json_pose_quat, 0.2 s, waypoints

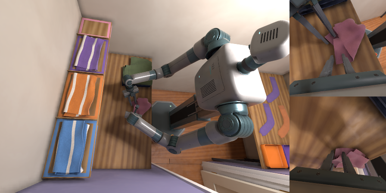R 482 -34 20, -26 43 -87, -89 -46 4, 34. L 475 61 19, -11 -36 -93, -98 19 4, 35. Base. Camera 584 338 1202, -16 -35 -92, -98 -1 17
{"right": {"position": [0.482, -0.034, 0.020], "rotation": [0.120, -0.822, 0.507, 0.230], "gripper": 0.034}, "left": {"position": [0.475, 0.061, 0.019], "rotation": [0.157, 0.627, -0.756, 0.105], "gripper": 0.035}, "base": [0.000, 0.000, 0.000]}

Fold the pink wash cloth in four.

{"right": {"position": [0.482, -0.033, 0.017]}, "left": {"position": [0.474, 0.059, 0.016], "rotation": [0.157, 0.629, -0.754, 0.106]}, "base": [0.000, 0.000, -0.001]}
